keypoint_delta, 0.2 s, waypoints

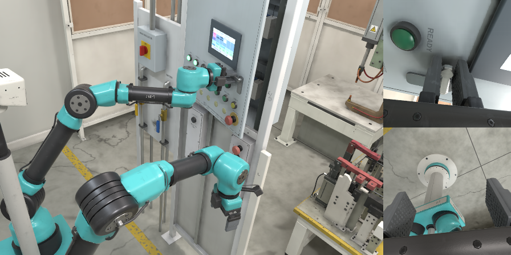R 165 832 742, 0 100 0, 38 0 -93, 94. L 194 556 1191, 88 12 46, 10 -99 6, 18. Camera 2022, 4 56 83, 100 -7 0

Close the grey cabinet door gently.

R500500500 L515503502494512506498477508
